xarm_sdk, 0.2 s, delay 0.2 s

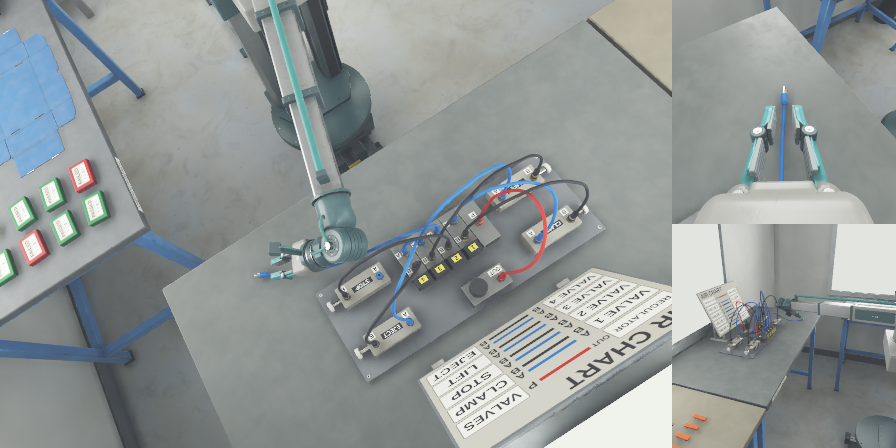R 781 -398 54, -38 -69 -62, -88 48 0, 21. Base. Camera 1158 -243 1066, -36 1 -93, 51 84 -19
arm.set_servo_cartesian([780.6, -397.8, 53.9, -179.9, -51.9, -118.6])
arm.set_gripper_position(184)
base.move(0.0, 0.0, 0.0)

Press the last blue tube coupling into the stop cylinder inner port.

arm.set_servo_cartesian([763.3, -428.7, 39.1, -180.5, -52.2, -119.3])
base.move(0.1, 0.0, 0.0)
